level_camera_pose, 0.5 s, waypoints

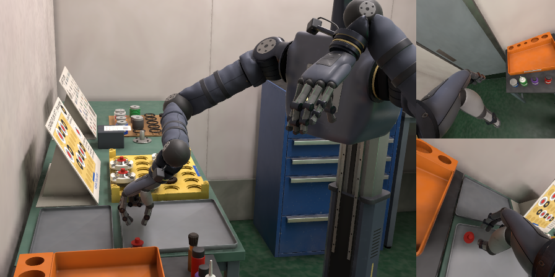R -172 629 1342, 0 100 0, -98 1 19, 25, tips 15 27 124, 24 67 126, 6 67 125, -10 41 66, -21 39 60. L 208 252 1000, 0 100 0, 76 0 65, 96, tips 15 12 123, 21 -106 124, 4 -106 125, -13 -107 122, -28 -104 102. Base. Camera 1524, 1 28 96, 100 -3 0
R457657586500600500402501519025t500500500i500500500m500500500r500500500l500500500 L552563500500600500576500565096t500500500i500500500m500500500r500500500l500500500 B500500500

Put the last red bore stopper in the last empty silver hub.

R458660581500600499402500519025l499500499
